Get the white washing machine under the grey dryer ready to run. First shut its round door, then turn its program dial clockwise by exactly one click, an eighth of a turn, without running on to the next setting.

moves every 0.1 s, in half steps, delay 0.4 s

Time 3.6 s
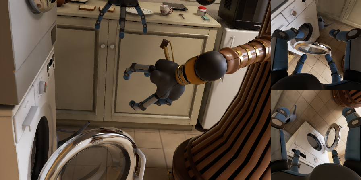C527 R491589583500600500505500400196t500390679i609500679m500609679r391500679e588546610 L514609470441557558534452581110t500567679i562500679m500438679r438500679e637552493

L502498501t500495500i495500500m500505500r505500500
Lt500495500i495500500m500505500r505500500
Lt500494500i495500500m500505500r505500500
Lt500494500i495500500m500505500r505500500
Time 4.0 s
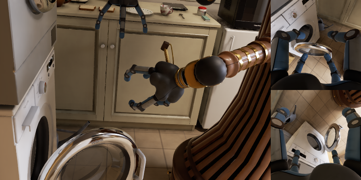C527 R491589583500600500505500400196t500390679i609500679m500609679r391500679e588546610 L514609470441555559535452580098t500561679i557500679m500444679r444500679e636552492

L503498502t500494500i495500500m500505500r505500500
Lt500494500i495500500m500505500r505500500
Lt500494500i495500500m500505500r505500500
Lt500494500i495500500m500505500r505500500
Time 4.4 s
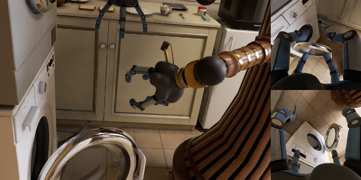C527 R491589583500600500505500400196t500390679i609500679m500609679r391500679e588546610 L514609470441555559535452580085t500554679i551500679m500449679r449500679e636552492

Lt500494500i495500500m500505500r505500500
Lt500495500i495500500m500505500r505500500
Lt500495500i495500500m500505500r505500500
Lt500495500i495500500m500505500r505500500
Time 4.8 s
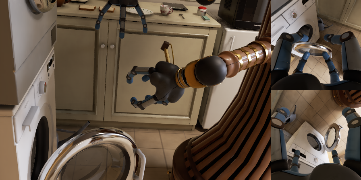C527 R491589583500600500505500400196t500390679i609500679m500609679r391500679e588546610 L514609470441555559535452580072t500547679i545500679m500455679r455500679e636552492

R502500501 Lt500495500i495500500m500505500r505500500
R502506501e497506501 L502504501t500495500i495500500m500505500r505500500e498508499
R502514501e497516501 L502514501t500495500i495500500m500505500r505500500e498516499
R503522502e497524501 L502522501t500495500i495500500m500505500r505500500e498524499
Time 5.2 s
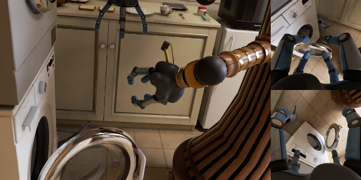C527 R491589583500600500505500400196t500390679i609500679m500609679r391500679e588546610 L514609470441555559535452580060t500540679i539500679m500461679r461500679e636552492

R502530501e498530499 L502528501t500495500i495500500m500506500r506500500e497532501
R502538501e498538499 L502536501t500495500i494500500m500506500r506500500e497538501
R502544501e498540499 L502544501t500495500i494500500m500506500r506500500e497542498
R502550501e500542500 L501550503t500495500i494500500m500506500r506500500e495542497
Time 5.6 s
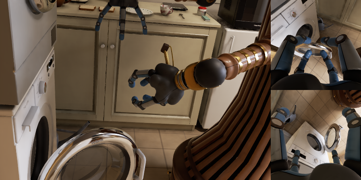C527 R491591583500600500505500400196t500390679i609500679m500609679r391500679e588547610 L514611470441555559535452580048t500534679i534500679m500466679r466500679e636554492

R502548501e499542502 L502548501t500495500i494500500m500506500r506500500e497542498
R503542502e497542501 L502542501t500495500i494500500m500506500r506500500e498542499
R502540501e498540499 L502540501t500494500i494500500m500506500r506500500e497542501
R502538501e497540501 L502538501t500494499i494500499m500506499r506500499e497540501
